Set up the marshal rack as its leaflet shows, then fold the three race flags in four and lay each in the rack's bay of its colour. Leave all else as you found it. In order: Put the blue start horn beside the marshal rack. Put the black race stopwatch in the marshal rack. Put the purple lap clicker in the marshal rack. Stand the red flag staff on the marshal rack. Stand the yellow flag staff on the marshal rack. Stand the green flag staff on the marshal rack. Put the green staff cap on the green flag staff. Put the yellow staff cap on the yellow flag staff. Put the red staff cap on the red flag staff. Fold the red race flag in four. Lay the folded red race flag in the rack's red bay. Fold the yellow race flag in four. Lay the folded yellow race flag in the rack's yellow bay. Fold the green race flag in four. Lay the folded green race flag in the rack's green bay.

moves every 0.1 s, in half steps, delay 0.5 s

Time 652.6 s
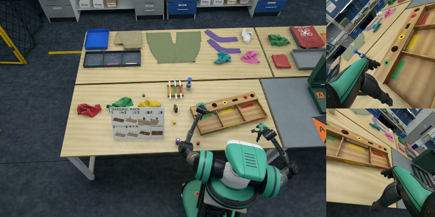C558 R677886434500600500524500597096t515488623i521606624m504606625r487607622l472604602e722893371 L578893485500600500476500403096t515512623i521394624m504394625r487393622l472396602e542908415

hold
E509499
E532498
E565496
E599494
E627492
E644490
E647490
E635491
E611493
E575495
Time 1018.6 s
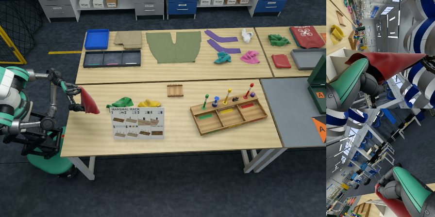C558 R354811484600509505505500400000t514545623i521551626m503546625r488547622l472549610e292859442 L349867479530438427408500461028t515474624i521432625m504431625r488431622l472429609e266878567

Lt501493498i500505499m500503499
Lt501486496i500509498m500505499
Lt500505502i500498501m500500501r500497500l500497500
Lt499511503m500499501
hold
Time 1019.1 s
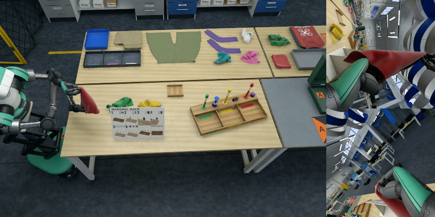C558 R354811484600509505505500400000t514545623i521551626m503546625r488547622l472549610e292859442 L349867477530438427408500461014t516465622i521437624m504434625r488437622l473435609e267878566

Li500498500
hold
hold
hold
hold
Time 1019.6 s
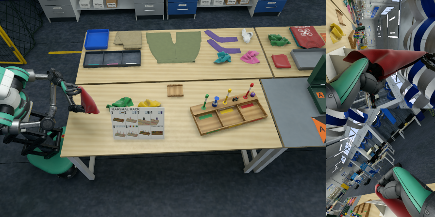C558 R354811484600509505505500400000t514545623i521551626m503546625r488547622l472549610e292859442 L349867476530438427408500461014t515466624i521438625m504436625r488436622l472435609e267879565

hold
hold
L500500498
hold
Lt500497500i500503500m500503500r500503500l500504500
L498498498t500495499i500502500m500501500r500505500l500505500
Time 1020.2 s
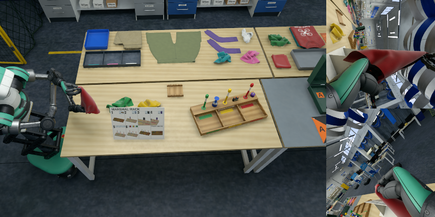C558 R354811484600509505505500400000t514545623i521551626m503546625r488547622l472549610e292859442 L349867477530438427408500461020t515471624i521436625m504436625r488435622l472434609e267879565

L498498496t501486496i500507498m500503499r500505500l500505500
Lt500497500i500504500m500504500r500504500l500504500
Lr500504500l500503500
L500498500t499503502i500501501m500504501
Lt500499501i500504500m500504500r500505500l500504500
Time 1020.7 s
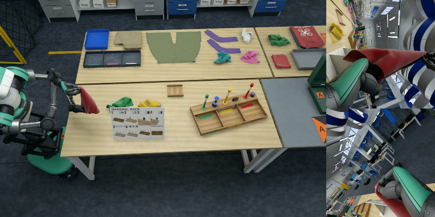C558 R354811484600509505505500400000t514545623i521551626m503546625r488547622l472549610e292859442 L349867476530438427408500461019t515470624i521436625m504436625r488436622l472434609e267879565

Lt500497501i500505500m500505500r500505500l500506500
Lt500496500i500505500m500505500r500505500l500506500
Lt500495500i500505500m500505500r500505500l501506500
Lt500495500i500505500m500505500r500505500l501505500
Lt500495500i500505499m500505500r500504500
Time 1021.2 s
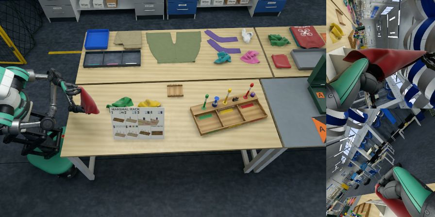C558 R354811484600509505505500400000t514545623i521551626m503546625r488547622l472549610e292859442 L349867476530438427408500461008t515465624i521441625m504442625r488443622l472441609e267879565

Lt500493499i500506498m500505499
Lt500492499i499504499m500502499
Lt502479492i498512496m501506497
Lt504466483i497519491m501510494
Lt506460476i498524488m502514492
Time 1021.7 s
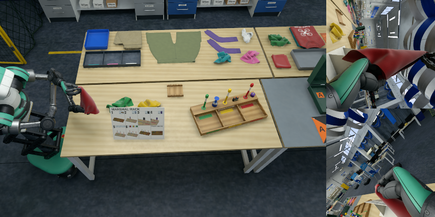C558 R354811484600509505505500400000t514545623i521551626m503546625r488547622l472549610e292859442 L349867476530438427408500461000t515461625i521447626m504449626r487450622l472449610e267879565

Lt506460478
Lt506464479i496521490m503512494
hold
hold
Lt507465480i496521489m501513493
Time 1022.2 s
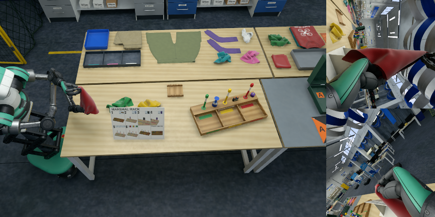C558 R354811484600509505505500400000t514545623i521551626m503546625r488547622l472549610e292859442 L349867476530438427408500461000t514460625i521449626m503449627r488453622l473451610e267879565

hold
hold
hold
hold
hold
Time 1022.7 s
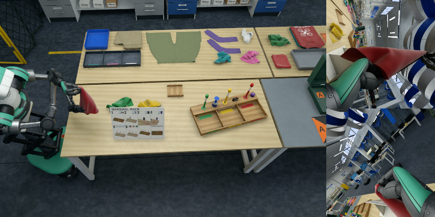C558 R354811484600509505505500400000t514545623i521551626m503546625r488547622l472549610e292859442 L349867476530438427408500461000t513455624i522451625m505450627r488453622l473451610e267879565

hold
hold
R497500486500490502500e505502472 L497498506510506501500
R496502474497480506500e507514450 L495496510522512502500
R495500467497474506500e503522442 L495492514528514503500
R495502467497472506500e499526446 L495494510528514505500
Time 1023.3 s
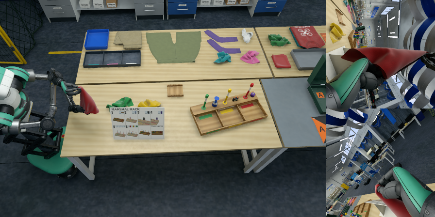C558 R354811484600509505505500400000t514545623i521551626m503546625r488547622l472549610e292859442 L349867476530438427408500461000t513455624i522451625m504450626r488453622l473451610e267879565

R495500467497472506500e499518442 L495490512528514505500
R495504469497474506500e497518442 L495494510528514505500
R495502469497474506500 L495494512526512502500
R497502470497474506500 L495492512526510502500
R497502470497472508500 L493492509526510502500
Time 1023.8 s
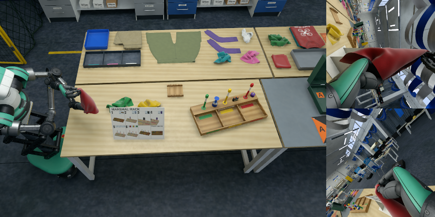C558 R354812480598512518519499402000t514545623i521551626m503546625r488547622l472549610e293862435 L348866477525450417405504469000t513454624i522451625m504450626r488453622l473451610e266874571

R497502470497474506500 L491492509526510504500
R497502470497474506500 L493494511526510504500
R499504468497474506500 L493492511526510504500e492458523
R497502468497472506500 L495494510526510502500
R497502468497474506500 L493492507526508502500
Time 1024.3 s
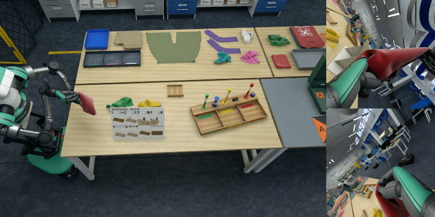C558 R353813473590517540541499409000t514546623i521552626m503546625r488547622l472549610e291867421 L347866480518471406402506480000t513454623i522450625m504450626r488453622l473451610e264865581

R495508471491474509500 L493496509526508504500
R496512476485476511500e490500459 L493494509524508504500
R496516478483476510500 L495494510524508504500
R496516476481476510500 L495494508524506502500
R496516474481476512500 L495492508524506502500e493482509
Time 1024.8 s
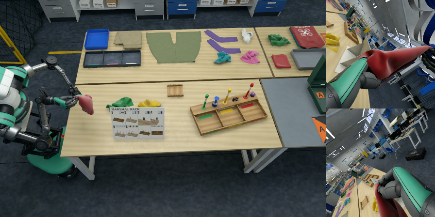C558 R351814466577523560562499421000t514546623i522552626m503546625r488547622l472549610e287872410 L345865482510493401401507489000t513454623i522450625m504450626r488453622l473451610e262856587

R494514473481478512500 L493494507524506504500e491502507
R496516476483478512500 L493492507524506504500e491504505
R496516476483476510500 L495494510524506504500e496498504
R496516478483476510500 L493490507524506504500e498488504
R494520475481476512500 L493494507524506504500e502484502
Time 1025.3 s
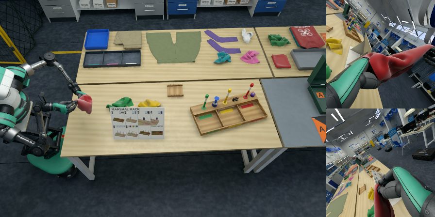C558 R350818460560538570577496436000t514546623i522552626m503546625r488547622l472549610e284873400 L344865484504514401400505496000t513454623i522450626m504450626r488453622l473451610e260849590

R494516475481476512500 L493492507524506504500
R496514476481476512500 L495492508526506504500
R496514478483476510500 L495492508526506504500
R496518480481478510500 L493494505524504502500
R492530481477484506500 L489496507522500500500
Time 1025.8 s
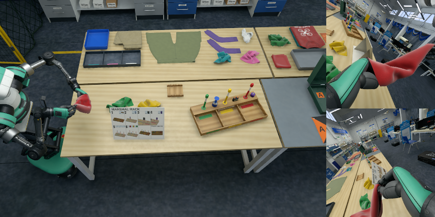C558 R348823454541554573589496454000t514546622i522552626m503546625r488547622l472549610e281872393 L342864486498534406400501502000t513454623i522450626m504450626r488453622l473451610e258848592

R485538485476488502500 L487498509522496496500
R481544486474492498500 L483500510521494494500
R481542486474492498500 L483500508521492494500
R481542486474492498500 L483500508521492494500
R483540486476492498500 L485502507520492496500
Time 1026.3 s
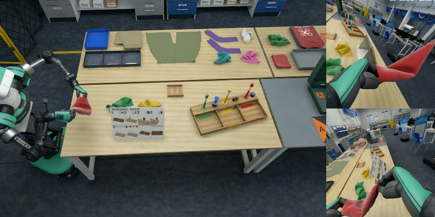C558 R346828448520569569596499473000t514547622i522552626m503546625r488547622l472549610e281868389 L340863488493553415400497506000t513454623i522450626m504450626r488453622l473451610e259843592

R489526491484496499500 L489500505512496497500
R496510496492498499500 L496500502
hold
hold
hold
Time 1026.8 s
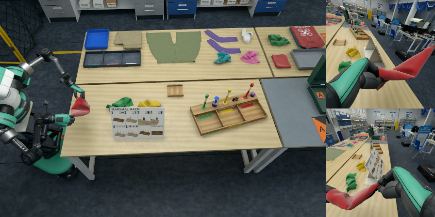C558 R342840443516583554598492482000t514547622i522552626m503546625r488547622l472549610e276869383 L336864491501567426400502500000t513453623i523450626m504450626r488453622l473451610e258838593

hold
hold
hold
hold
hold
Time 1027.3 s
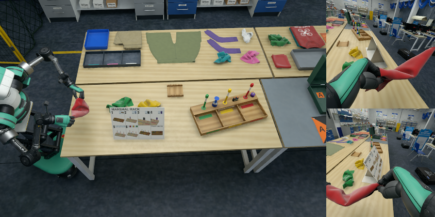C558 R341842442516586549598491484000t514547622i522552626m503546625r488547622l472549610e274870381 L336864492503570428400502499000t513453623i523450626m504450626r488453622l473451610e258837593

hold
R496510496494498501500 L496496504506498501500
R493520491486494503500 L493494507512498501500
R491526489482492504500 L491492509516498501500
R491524489482492504500 L493494507516500501500
R493526491481492506500 L493494507516500501500e502480498
R493524489481492506500 L493494509514498501500
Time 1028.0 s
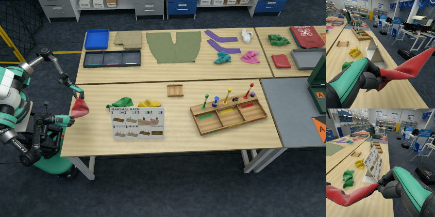C558 R341842442516586549598491484000t514547622i522552626m503546625r488547622l472549610e274870381 L336864492502570429400502499000t513453623i523450626m504450626r488453622l473451610e258837593

R493524489482492504500 L491494509514498501500
R491524489482492504500 L491494509516498501500
R489526491482492504500 L491494507516500501500
R489526491482492504500 L493494509516500501500
R491526491482492504500 L493494509514498501500
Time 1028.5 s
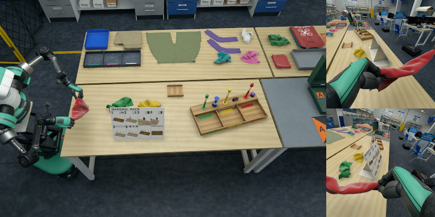C558 R339849439510593536599493491000t514547622i522553626m503547625r488547622l472549610e273869379 L334863494503579438400502498000t513453623i523450626m504450626r488453622l473451610e258834593

R491526489481492506500 L493494509514498501500
R491528489481492506500 L493494507514498501500
R491526489484492504500 L493494507514498501500
R495516493490496503500 L495496506510500501500
R498506496
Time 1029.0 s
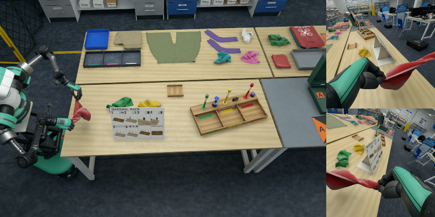C558 R336856436504598521600496499000t514547622i522553626m503547625r488547622l472549610e271868377 L332862497502586449400501497000t513453623i523450626m504450626r488453622l473451610e259831592

hold
hold
hold
hold
hold
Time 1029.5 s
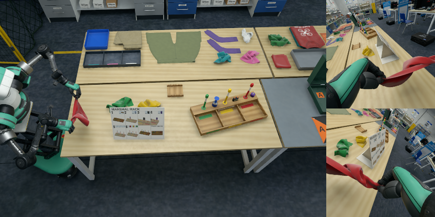C558 R334862434499600509600500505000t514547622i522553626m503547626r488547622l472549610e270867375 L331861499502591458400500496000t513453623i523450626m504450626r488453622l473451610e259828591

hold
hold
hold
hold
hold
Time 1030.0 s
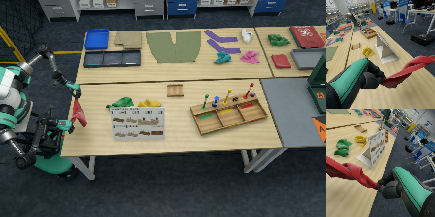C558 R334862434499600509600500505000t514547622i522553626m503547626r488547622l472549610e270867375 L331861499502591458400500496000t513453623i523450626m504450626r488453622l473451610e260828591

hold
hold
hold
hold
hold
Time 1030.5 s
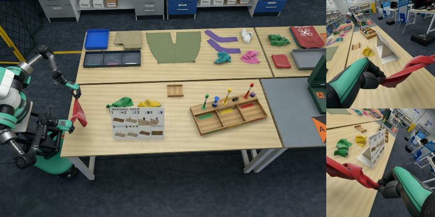C558 R334862434499600509600500505000t514547622i522553626m503547626r488547622l472549610e270867375 L331861499502591458400500496000t513453623i523450626m504450626r488453622l473451610e260828591

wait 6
R498492502504502496500 L507482495505492494500
R497486506509506495500 L515468489509486489500
R495484508511508493500 L517458486513482485500
R495486508513508493500 L517458486514482483500e523466470
R495484508513508493500 L515458487514482483500e521462468
R495484508513508493500 L515458489513482485500
R495484508513508493500 L515460489513482485500
R495486508513506495500 L517464490513482485500
R497484508513506495500 L517460488514482483500
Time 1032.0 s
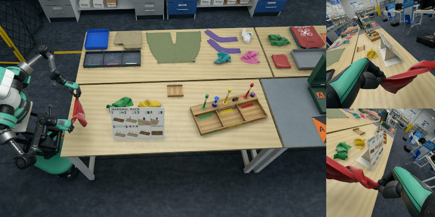C558 R334860435503599513600497501000t514547622i522553626m503547626r488547622l472549610e270868375 L333856498511592463401507488000t513453623i523450626m504450626r488453622l473451610e263825588

R497484508513508493500 L517460486514482483500
R495486508513508493500 L515460485514482483500
R495486508513508493500 L515460485513482485500e514466453
R495484508513508493500 L515460485513482485500e513464451
R495484508511508493500 L517462486513482485500
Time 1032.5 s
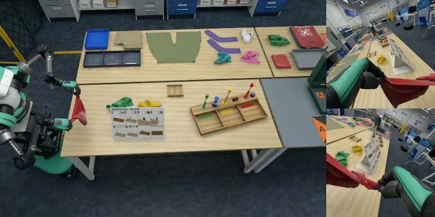C558 R333856437510597524599491494000t514547622i522553626m503547626r488547622l472549610e268869375 L338846495528593477406522474000t513453623i523450626m504450626r488453622l473451610e268816579

R495482508511508493500 L519458486514482483500
R495488506511508495500t506529483i497477489 L517464488513484485500
R498492504508504497500t504519490i498485494m502496496r499504500l499504500 L511476493509490491500
R500496502t502499499i499499498m501508499r499510500l499510500 L504490498
Rt501484502i499510499m500516499r500515501l499513500 L500500502500498498500
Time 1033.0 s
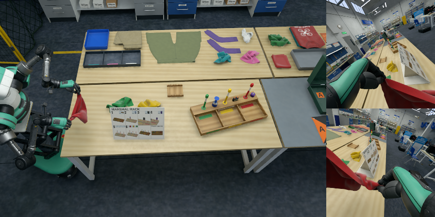C558 R332852439517593533598487486000t514547622i522553626m503547626r488547622l472549610e267871375 L343836492543590493415538464000t513453623i523450626m504450626r488453622l473451610e272809568

Rt501480503i499512500m500516500r501510500l500513500 L500500502
Rt501479503i499511499m501514500r501509500
Rt500492501i500505500m501505501l501505500
Rt500499500i500500499m500501500
R498502498502502500500t500499500i500501500m500501500r500504500l501504500
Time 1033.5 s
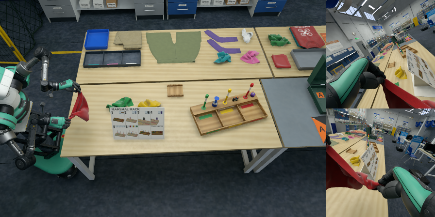C558 R332849441522589539597484481000t514548622i522554627m504549625r487551622l472553610e267872376 L347829490552585505423549459000t513453623i523450626m504450626r488453622l473451610e274804559

R497514492510504499500t500494500i500507500m500507500r500508500l500509500
R496526484518506500500m500507500
R494536477524506500500
R492540475526506500500
R492540475526506500500
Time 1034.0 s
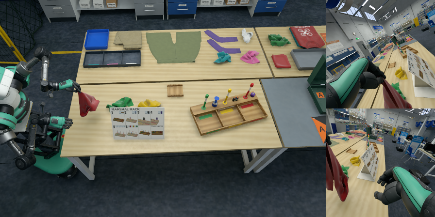C558 R332849441522589539597484481023t515527625i521566625m504566625r488565622l472566610e267872376 L347829490552585506424550458000t513453623i523450626m504450626r488453622l473451610e274804559

R492538477526506500500
R492538477524506500500
R492540477524508500500
R492540477524508500500
R492540479526508500500
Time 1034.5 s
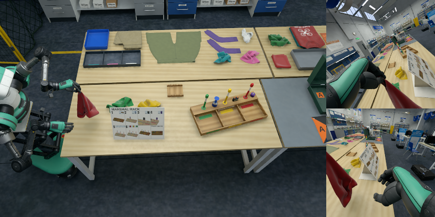C558 R331855437524582552596488474036t515522625i521572625m504572625r488573622l472575610e255880374 L347829490552585505424549459000t513453623i523450626m504450626r488453622l473451610e274804559

R492538477526506500500
R492536477524506500500
R493524485514504499500
R497510494
hold
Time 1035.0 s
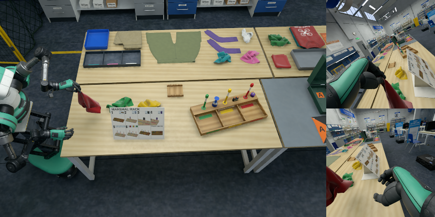C558 R329865432528569567594494467036t515522625i521573625m504573625r488573622l472575610e238893378 L347829491552585505424549459000t513453623i523450626m504450626r488453622l473451610e274804559

hold
hold
hold
hold
hold
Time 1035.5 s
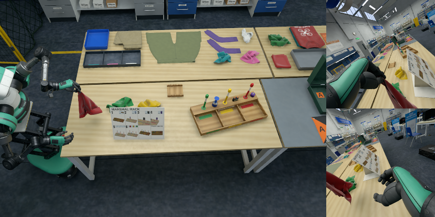C558 R328872428531557576593500462036t515522625i521573625m504573625r488573622l472575610e226899385 L347829491552585505424549459000t513453623i523450626m504450626r488453622l473451610e274804559

hold
hold
hold
hold
hold
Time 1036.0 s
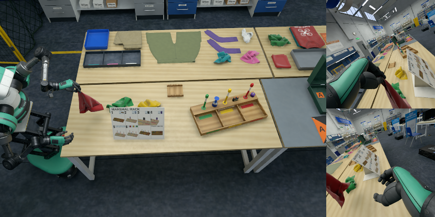C558 R328872428531558576593500462036t515522625i521573625m504573625r488573622l472575610e226899385 L347829491552585505424550459000t513453623i523450626m504450626r488453622l473451610e274804559

hold
hold
hold
hold
hold
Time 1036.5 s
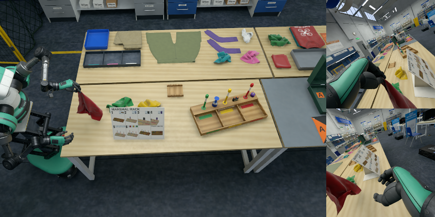C558 R328872428531558576593500462036t515522625i521573625m504573625r488573622l472575610e226899385 L347829491552585505424550459000t513453623i523450626m504450626r488453622l473451610e274804559

hold
hold
hold
hold
hold
